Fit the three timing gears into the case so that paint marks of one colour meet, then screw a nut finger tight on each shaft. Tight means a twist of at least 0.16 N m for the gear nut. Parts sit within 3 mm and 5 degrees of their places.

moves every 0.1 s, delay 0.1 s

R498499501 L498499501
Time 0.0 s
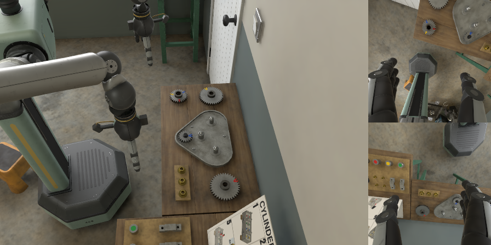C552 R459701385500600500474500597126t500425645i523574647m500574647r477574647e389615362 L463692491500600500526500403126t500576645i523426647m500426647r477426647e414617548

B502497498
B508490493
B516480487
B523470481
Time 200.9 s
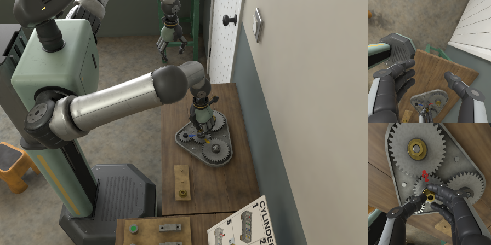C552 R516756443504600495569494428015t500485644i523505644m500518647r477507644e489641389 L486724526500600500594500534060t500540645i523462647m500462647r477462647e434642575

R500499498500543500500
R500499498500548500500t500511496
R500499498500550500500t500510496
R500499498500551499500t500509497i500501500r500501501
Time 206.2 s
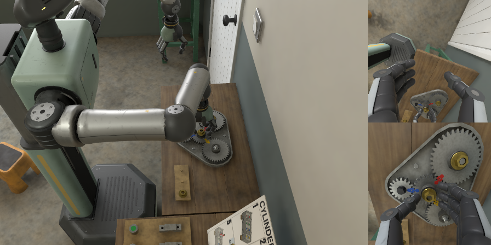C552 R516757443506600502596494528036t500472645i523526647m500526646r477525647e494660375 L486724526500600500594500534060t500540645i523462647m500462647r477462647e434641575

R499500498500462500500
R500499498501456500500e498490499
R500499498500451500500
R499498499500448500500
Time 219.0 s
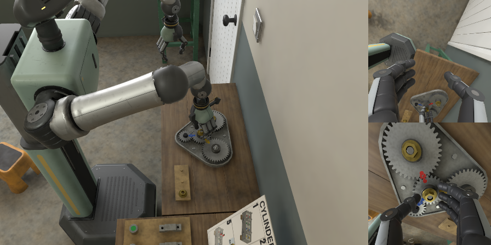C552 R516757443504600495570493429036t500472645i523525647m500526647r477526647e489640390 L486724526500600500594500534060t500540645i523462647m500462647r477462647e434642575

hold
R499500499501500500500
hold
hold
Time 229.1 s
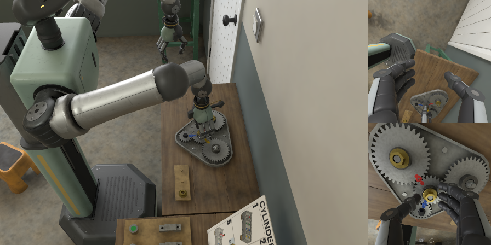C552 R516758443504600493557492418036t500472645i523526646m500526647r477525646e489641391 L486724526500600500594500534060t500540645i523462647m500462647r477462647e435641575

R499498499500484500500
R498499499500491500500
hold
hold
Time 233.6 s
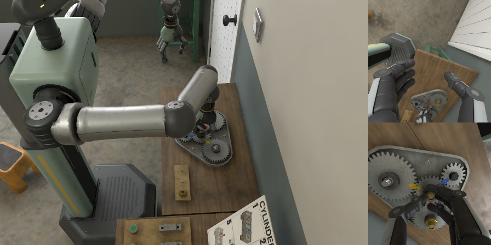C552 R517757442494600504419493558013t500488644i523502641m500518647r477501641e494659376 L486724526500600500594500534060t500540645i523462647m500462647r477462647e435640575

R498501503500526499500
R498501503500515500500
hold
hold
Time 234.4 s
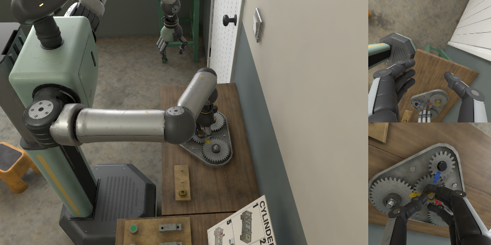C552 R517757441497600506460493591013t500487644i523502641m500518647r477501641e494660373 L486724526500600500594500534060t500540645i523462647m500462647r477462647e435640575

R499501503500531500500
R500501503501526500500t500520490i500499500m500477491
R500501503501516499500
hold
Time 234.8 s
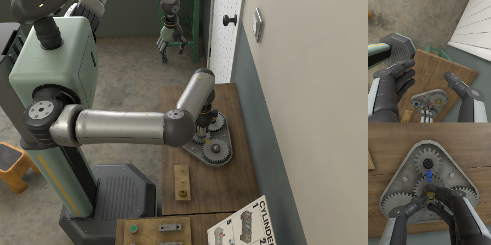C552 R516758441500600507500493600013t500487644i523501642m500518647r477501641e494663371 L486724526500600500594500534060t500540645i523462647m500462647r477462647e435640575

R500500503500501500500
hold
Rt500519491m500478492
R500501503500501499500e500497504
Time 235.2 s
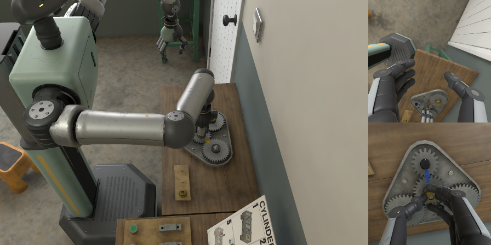C552 R516758442500600507503493600013t500487644i523501641m500518647r477501641e494663371 L486724526500600500594500534060t500540645i523462647m500462647r477462647e435640575

R500501503500510499500e500492505 Le501499500
R500501503500521500500t500519491i500501500m500480492e500495504
R500501503501529500500 Le502497500
R500501503501534500500t500518492i500501501m500481493r500501501e501502503
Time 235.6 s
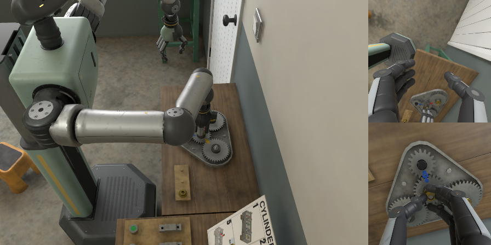C552 R516758442502600507524493597013t500486644i523501641m500517647r477501641e494661372 L486724526500600500594500534060t500540645i523462647m500462647r477462647e435641575

R500501503500532500500m500480492e501498506 Le502497500
R500501502500527499500
R500501502500516499500
hold
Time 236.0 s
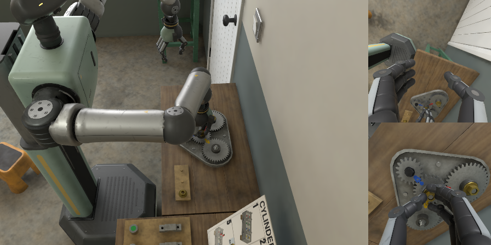C552 R516757442504600505562493578013t500486644i523502642m500517647r477501642e494661373 L486724526500600500594500534060t500540645i523462647m500462647r477462647e435640576

hold
Rt500517492i500501500m500481493r500501500
R501501502501501500500t500516493
R501501502501505500500
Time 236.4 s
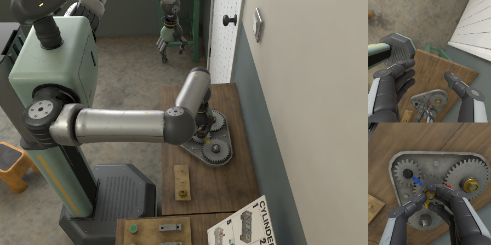C552 R516757442504600505563493577013t500486645i523503642m500517647r477502642e494661373 L486724526500600500594500534060t500540645i523462647m500462647r477462647e435640576

R501501502500510500500
R501501501500512499500t500518492
R501501501500511499500e500496504
R501501501501509500500e500492505
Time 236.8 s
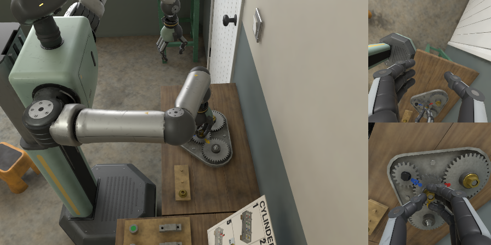C552 R516757442505600504574493567013t500486645i523503642m500517647r477502642e494660373 L486724526500600500594500534060t500540645i523462647m500462647r477462647e435641576

R501501501501507500500
hold
hold
hold
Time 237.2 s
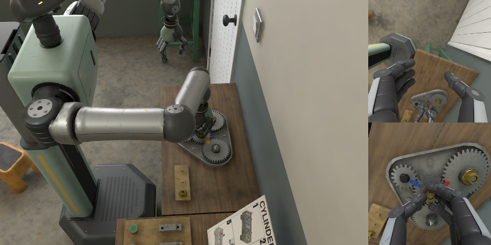C552 R516757442505600504577493563014t500486645i523503642m500517647r477502642e494659373 L486724526500600500594500534060t500540645i523462647m500462647r477462647e435640576

Rt500514494m500485494
Rt500505498m500495498
Rt500499500m500501500
Ri500501500r500501500
R500501501500501500500i500502500m500501500r500502500
R499501501t500500499m500501500
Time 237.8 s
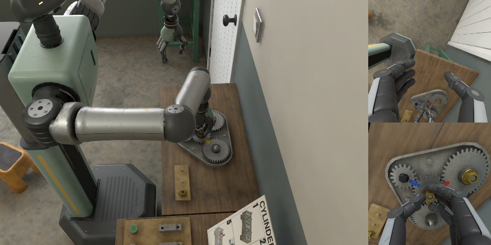C552 R516758442505600504578493562018t500483645i523504642m500519647r477503642e494659374 L486724526500600500594500534060t500540645i523462647m500462647r477462647e435640576

Rt500498500i500504500m500503500r500504500
Rt500493500i500511502m500506500r500511502
Rt500489500i500516503m500508499r500517503
Rt500487500i500517503m500507499r500517503
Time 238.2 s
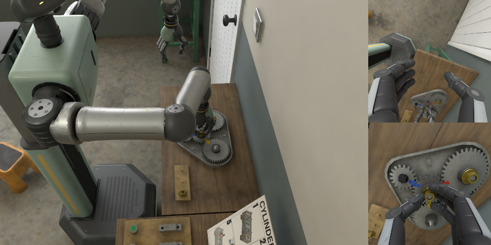C552 R516758442505600504578493562027t500479645i523513644m500524647r477512644e494659374 L486724526500600500594500534060t500540645i523462647m500462647r477462647e435640576

Rt500488500m500504500r500513503
Rt500496500i500507501m500501500
Rt500501500i500504501m500499500r500504501
hold
hold
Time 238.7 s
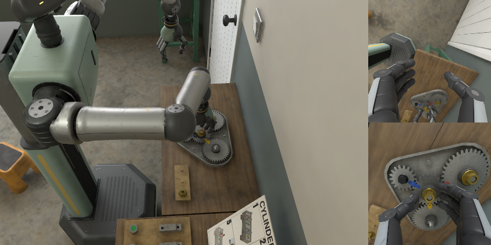C552 R516758442505600504578493562038t500471645i523525646m500527646r477525647e494659374 L486724526500600500594500534060t500540645i523462647m500462647r477462647e435640576

hold
Rt500501500
hold
R499498499500498499500
R499496499500496499500
R499495499500494500500
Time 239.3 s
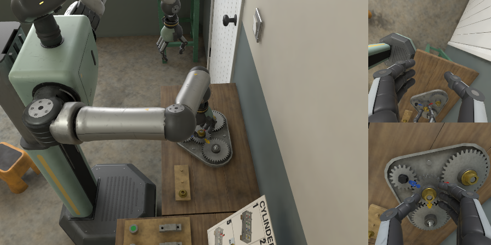C552 R516757442506600504576493565037t500472645i523525646m500526646r477526647e494659374 L486724526500600500594500534060t500540645i523462647m500462647r477462647e435640576

R499493499500492500500
R499492498500490500500
R498491496500488500500
R498490495500486500500
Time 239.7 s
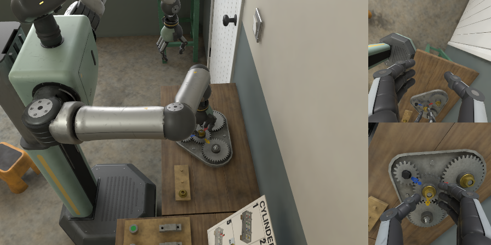C552 R516754442505600505565493575037t500472645i523525646m500526646r477526647e494656372 L486724526500600500594500534060t500540645i523462647m500462647r477462647e435640576

R498490494500485500500
R497490492500483501500
R497489490500482501500
R496489488500481500500e497487490
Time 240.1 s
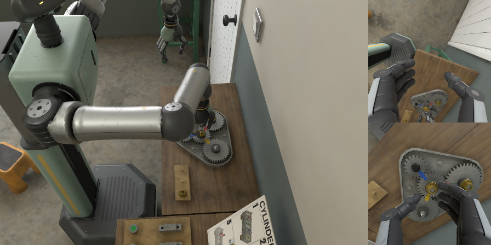C552 R515750439503600506544493589037t500472645i523525646m500526646r477526647e493652369 L486724526500600500594500534060t500540645i523462647m500462647r477462647e435640576

R496489486500481500500
R495489485500482500500
R495491483500482500500
R495493482500481500500
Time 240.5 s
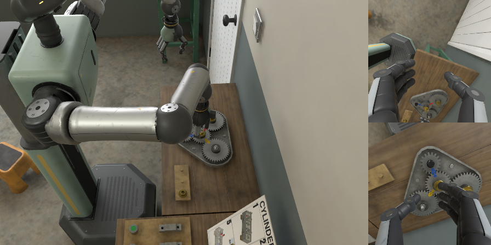C552 R514746433502600507518493598037t500472645i523525646m500526646r477526647e491647363 L486724526500600500594500534060t500540645i523462647m500462647r477462647e435640576

R494494482500481500500
R494494482500482500500
R494494480500482500500
R494495480499482500500e494491487
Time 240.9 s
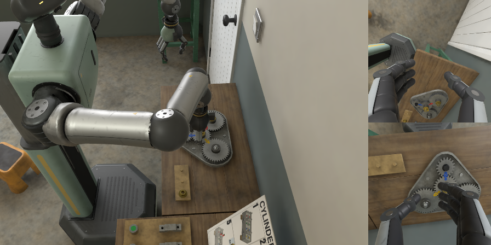C552 R512743425500600507489493599037t500472645i523525646m500526646r477526647e488644355 L486724526500600500594500534060t500540645i523462647m500462647r477462647e435640576

R494496480499482500500
R493498481500482501500
R494499480500481500500
R494499480500481500500
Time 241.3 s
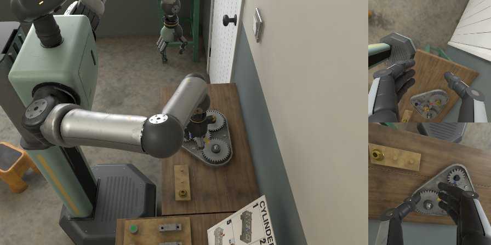C552 R509743417498600506462494592037t500472645i523525646m500526646r477526647e485642349 L486724526500600500594500534060t500540645i523462647m500462647r477462647e435640576

R494498480500482500500
R494499480500482500500e493493489
R493500481499482500500
R493501481499482500500
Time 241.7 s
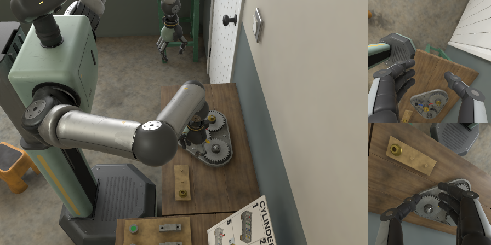C552 R507742408496600505438494578037t500472645i523525646m500526646r477526647e482639343 L486724526500600500594500534060t500540645i523462647m500462647r477462647e435639576

R494501481500481500500
R493502481500481500500
R493502482500482500500
R494502481500482500500
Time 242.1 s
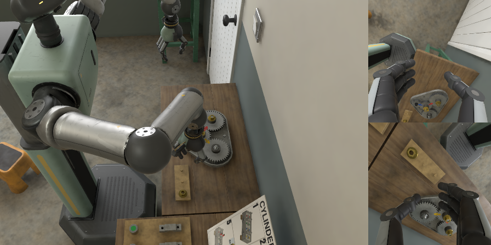C552 R504743400495600504418494557037t500472645i523525646m500526646r477526647e479639338 L486724526500600500594500534060t500540645i523462647m500462647r477462647e435639576

R494503481500482500500
R494505482500482500500
R493506482500482500500e494498493
R494506482500481500500
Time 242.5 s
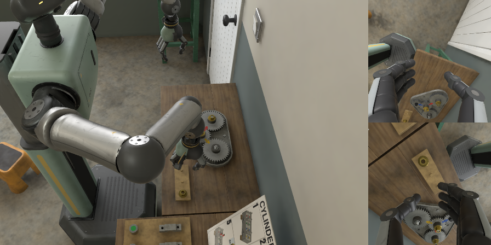C552 R502746393494600502406494533037t500472645i523525646m500526646r477526647e476638333 L486724526500600500594500534060t500540645i523462647m500462647r477462647e435640576

R495506482499481499500e494507489
R494507483500482499500e495514487
R494508483500482500500
R495509485500481500500
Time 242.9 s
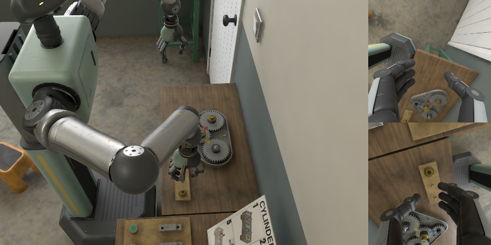C552 R500749385494600501400494505037t500472645i523525646m500526646r477526647e473641327 L486724526500600500594500534060t500540645i523462647m500462647r477462647e435639576

R495510487500482500500
R496509489500482500500e498512493
R496509490500482500500
R497509491500482499500
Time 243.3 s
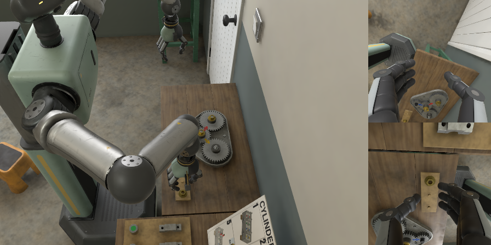C552 R498753380494600499403494477037t500472645i523525646m500526646r477526647e471645324 L486724526500600500594500534060t500540645i523462647m500462647r477462647e435639576

R497509493500483499500
R498509495500485500500
R498508497500487500500
R498507498500490500500e502508500
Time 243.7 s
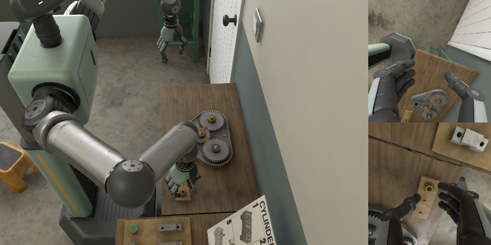C552 R498757378495600498411495455037t500472645i523525646m500526646r477526647e471647324 L486724526500600500594500534060t500540645i523462647m500462647r477462647e435639576

R498506498500492500500
R499504499500493500500e501509499
R499503500500495499500
hold
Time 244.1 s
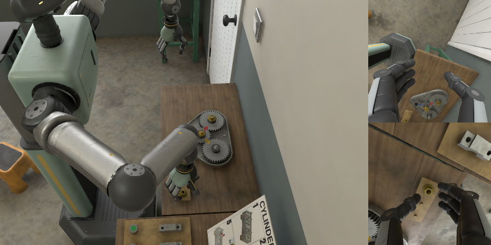C552 R497760378495600497416495446037t500472645i523525646m500526646r477526647e471650323 L486724526500600500594500534060t500540645i523462647m500462647r477462647e435640576

R499500500500499500500
hold
hold
R499500500
R499501500
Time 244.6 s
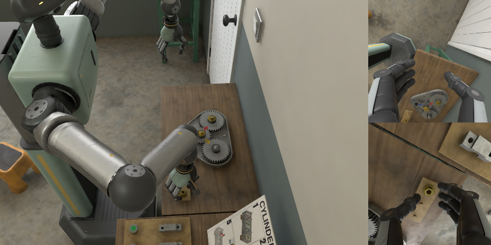C552 R497760378495600497417495445037t500472645i523525646m500526646r477526647e472650323 L486724526500600500594500534060t500540645i523462647m500462647r477462647e435640576

R499504500
R499506499
R500506499
R500506500
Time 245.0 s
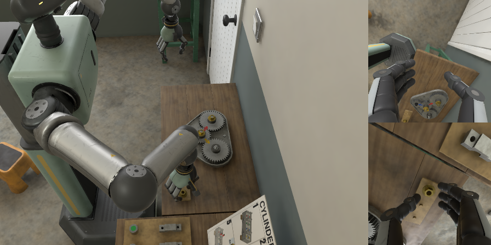C552 R497762378495600497417494445037t500472645i523525646m500526646r477526647e472652323 L486724526500600500594500534060t500540645i523462647m500462647r477462647e435640576

R499506500
R499505500
R499504500500501500500
hold
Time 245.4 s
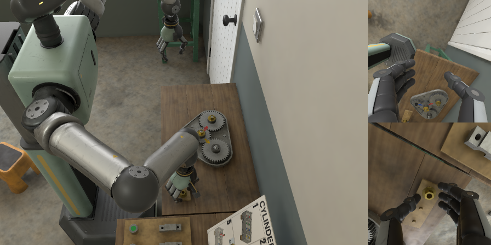C552 R498765378495600497417494445037t500472645i523525646m500526646r477526647e473653324 L486724526500600500594500534060t500540645i523462647m500462647r477462647e435640576

R499500499
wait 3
R499500500t500503500i500497500m500497500r500497500
R499500501t500507500i500493500m500493500r500493500
Rt500510500i500490500m500490500r500490500
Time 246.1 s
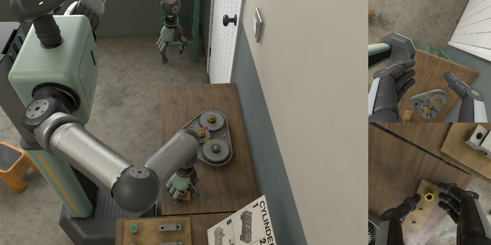C552 R497765378495600497416494446034t500473645i523524646m500525646r477524647e473654324 L486724526500600500594500534060t500540645i523462647m500462647r477462647e435640576

Rt500507500i500495500m500494500r500495500
Ri500495500m500495500r500495500
Rt500501500i500499500m500500501r500499500
Rt500503499i500498499m500498499r500497499
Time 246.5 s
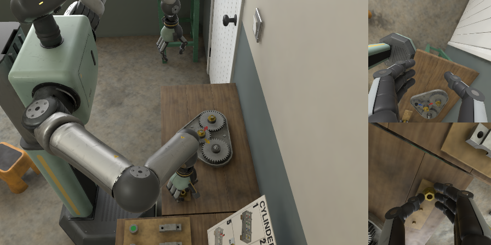C552 R497765378495600497416494446018t500482644i523516646m500517646r477516646e473654324 L486724526500600500594500534060t500540645i523462647m500462647r477462647e435640576

Rt500501500i500499500m500499500r500499500
Ri500500501
Rt500504499i500498500m500497500r500498500
Rt500508498i500496499m500495499r500496499
Rt500510496i500495498m500494498r500495498
Rt500508497
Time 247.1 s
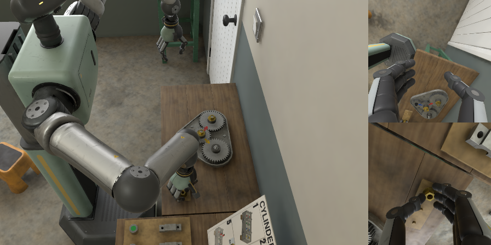C552 R497765378495600497416494446015t500484644i523513646m500517647r477513646e473654324 L486724526500600500594500534060t500540645i523462647m500462647r477462647e435640576

Rt500508497i500496499m500492497r500496499
Rm500491497
hold
Rt500506498m500490497
Rm500491497
Rt500505499i500501501m500492498r500501501
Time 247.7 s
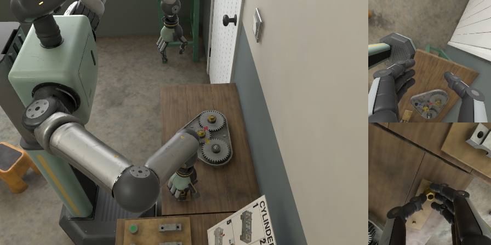C552 R497765378495600497416494446014t500485644i523509645m500517647r477509645e473654324 L486724526500600500594500534060t500540645i523462647m500462647r477462647e435640576

Rt500504499m500493498
Rt500503499i500502500
Rt500502499i500502500m500494498r500502500
Rt500501500m500495499
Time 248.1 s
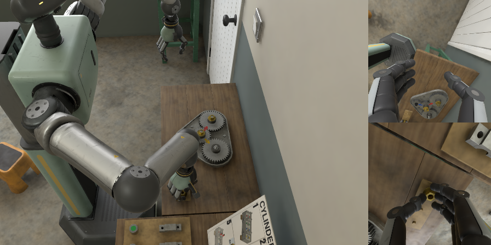C552 R497765378495600497416494446015t500484644i523511645m500517647r477510646e473654324 L486724526500600500594500534060t500540645i523462647m500462647r477462647e435640576

Ri500502501r500502501
Rm500494498r500501500
Rt500504499i500500501m500494498
R500498500
R500496500t500503499m500495499
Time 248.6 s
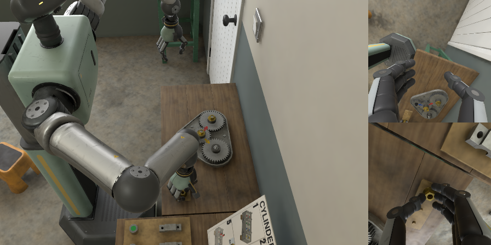C552 R497765378495600497416494446015t500483645i523512646m500517647r477512646e473653324 L486724526500600500594500534060t500540645i523462647m500462647r477462647e435640576

R499493500
R499492499t500501500i500501500m500496499r500501501
R499491499
R499491500500499500500
